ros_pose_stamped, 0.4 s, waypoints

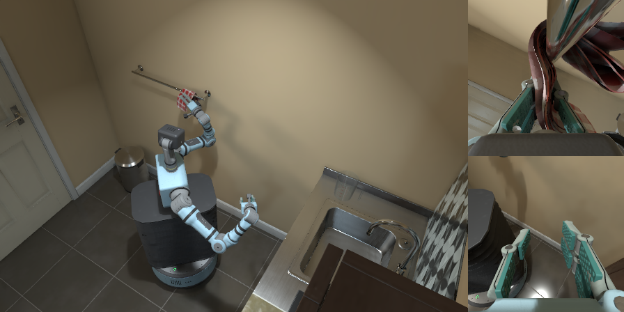R 405 -212 910, 14 85 -51, 98 -18 -2, 47. L 166 492 1165, -41 90 17, 31 31 -90, 5. Camera 39 -1401 2523, 17 68 -71, 97 -23 0
right_pose: {position: {x: 0.4051, y: -0.2118, z: 0.9105}, orientation: {x: -0.668, y: -0.554, z: -0.376, w: 0.324}}
right_gripper: {position: 0.0475}
left_pose: {position: {x: 0.1657, y: 0.4919, z: 1.1650}, orientation: {x: -0.587, y: -0.267, z: -0.001, w: 0.765}}
left_gripper: {position: 0.0050}

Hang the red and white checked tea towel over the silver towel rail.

right_pose: {position: {x: 0.4052, y: -0.2116, z: 0.9105}, orientation: {x: -0.668, y: -0.554, z: -0.376, w: 0.324}}
left_pose: {position: {x: 0.1708, y: 0.4963, z: 1.1851}, orientation: {x: -0.648, y: -0.188, z: 0.061, w: 0.736}}
left_gripper: {position: 0.0000}
